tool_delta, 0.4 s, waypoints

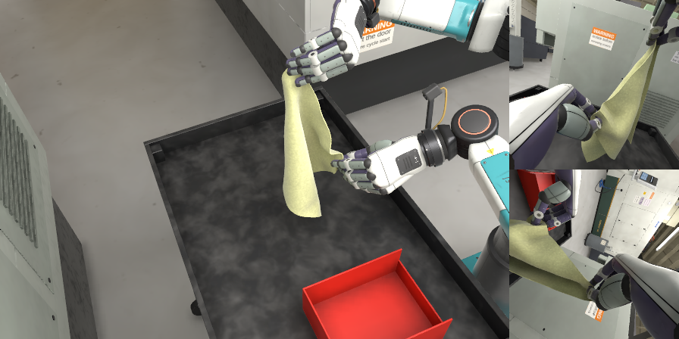R 33 472 625, -89 40 -19, 24 7 -97, 0, tips 17 48 120, 21 62 122, 4 49 124, -13 50 120, -28 52 107. L 109 648 589, -72 51 47, 61 14 78, 0, tips 18 -48 121, 21 -62 122, 3 -49 123, -13 -51 120, -28 -52 107. Camera 1698, -6 74 67, 100 8 0

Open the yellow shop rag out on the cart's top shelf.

R509491567501520535500t501516491i500492498m501492496r500501500l500501500 L512447497502483527501t500483491i500510497m501507496r500500500l500499500
